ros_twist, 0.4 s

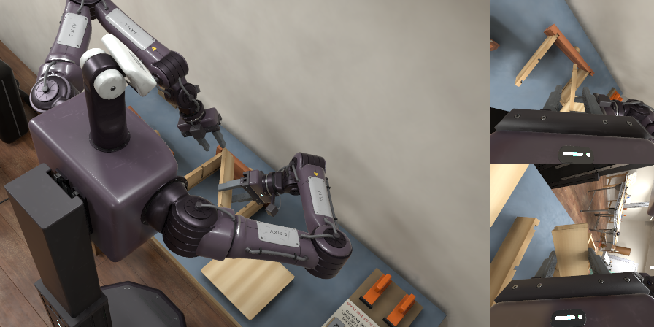R 363 -93 159, -52 67 -54, -40 36 84, 59. L 412 21 236, 30 -40 -87, 52 -69 50, 40. Base. Camera -322 -585 1367, 52 35 -78, 68 -72 13

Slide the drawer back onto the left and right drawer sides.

right_twist: {linear: {x: -0.006, y: 0.031, z: 0.007}, angular: {x: -0.04, y: 0.20, z: -0.12}}
right_gripper: {position: 0.049}
left_twist: {linear: {x: 0.000, y: 0.000, z: 0.000}, angular: {x: 0.00, y: 0.00, z: 0.00}}
left_gripper: {position: 0.040}
cmd_vel: {linear: {x: 0.000, y: 0.000}, angular: {z: 0.000}}
